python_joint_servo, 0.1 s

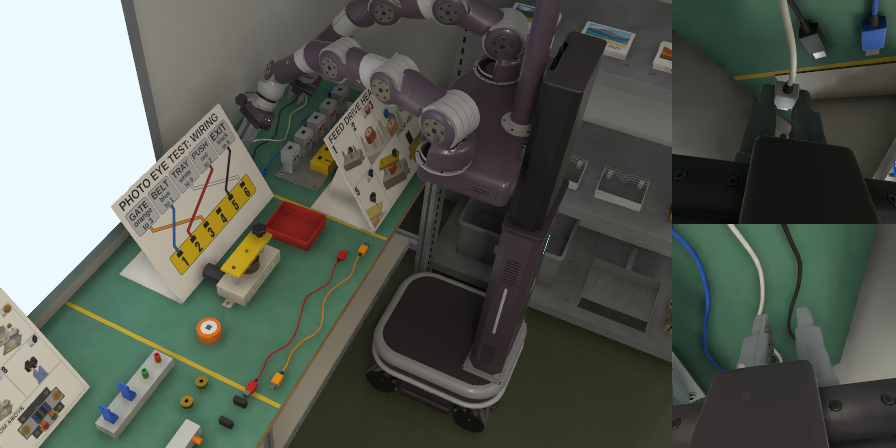R joints -12 66 24 52 -39 22 -50, 641 -123 52, 39 -16 -91, 92 13 37, 22. L joints -15 81 4 46 -46 50 -74, 651 160 80, 27 50 -82, -87 50 2, 17. Torso joints 810. Base. Camera -299 1451 1456, 31 -61 -73, -89 -46 1
right.servo_j([-0.203, 1.145, 0.411, 0.908, -0.676, 0.383, -0.873])
right.gripper.move(0.022)
left.servo_j([-0.260, 1.414, 0.070, 0.804, -0.810, 0.873, -1.293])
left.gripper.move(0.017)
torso.move(0.810)
base.move(0.000, 0.000, 0.000)

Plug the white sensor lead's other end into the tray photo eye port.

right.servo_j([-0.196, 1.112, 0.394, 0.936, -0.708, 0.465, -0.935])
right.gripper.move(0.050)
left.servo_j([-0.260, 1.414, 0.070, 0.803, -0.809, 0.873, -1.294])
left.gripper.move(0.000)
